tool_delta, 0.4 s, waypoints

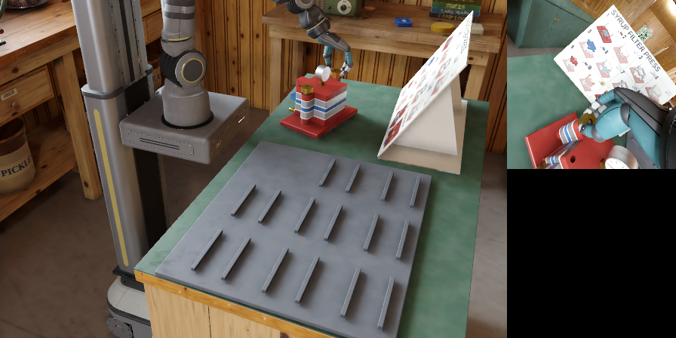R 225 533 1304, 1 100 0, 96 -1 -29, 14, tips 14 27 104, 19 52 105, 3 56 105. Base. Camera 657, 0 55 84, 100 1 0

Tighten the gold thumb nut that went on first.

R497499500501499529486t500515495i499488496m500492497 B500500500
